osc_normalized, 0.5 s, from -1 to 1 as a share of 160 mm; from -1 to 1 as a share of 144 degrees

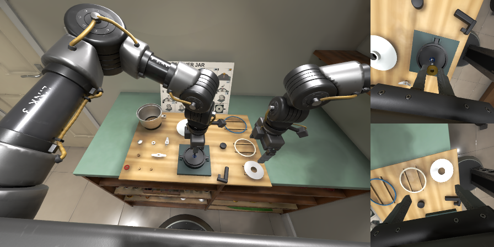R 420 -267 145, 0 0 -100, -100 -1 0, 102. L 418 -23 132, 0 0 -100, -100 -1 0, 25. Base. Camera 128 4 616, 65 3 -76, 5 -100 0

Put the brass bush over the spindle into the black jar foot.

[0.000, 0.000, 0.000, 0.000, 0.000, 0.000, -0.86, 0.001, -0.005, -0.129, 0.000, 0.000, 0.000, 0.99, 0.000, 0.000, 0.000]
